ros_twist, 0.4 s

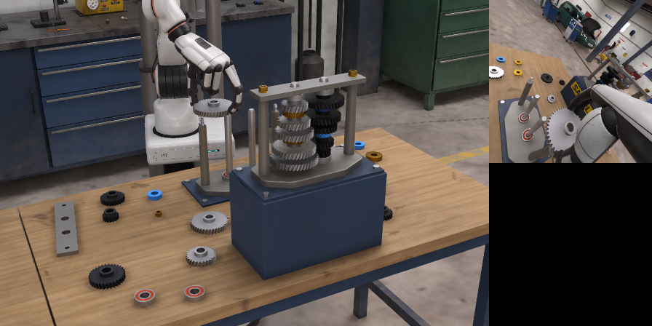R 510 88 1082, 1 -1 -100, 58 82 0, 100, tips 21 6 177, 34 127 179, 9 128 178, -15 61 79, -32 60 72. Base. Camera 2159 -73 1676, -90 13 -43, 16 99 -2

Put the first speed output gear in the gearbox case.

twist: {linear: {x: -0.096, y: 0.091, z: -0.034}, angular: {x: 0.00, y: -0.01, z: 0.06}}
gripper: {position: 0.085}
thumb: {thumb_x: 0.000, thumb_y: 0.000, thumb_z: 0.000}
index: {index_x: 0.000, index_y: 0.000, index_z: 0.000}
middle: {middle_x: 0.000, middle_y: 0.000, middle_z: 0.000}
ring: {ring_x: 0.000, ring_y: 0.000, ring_z: 0.000}
little: {little_x: 0.000, little_y: 0.000, little_z: 0.000}
cmd_vel: {linear: {x: 0.000, y: 0.000}, angular: {z: 0.000}}
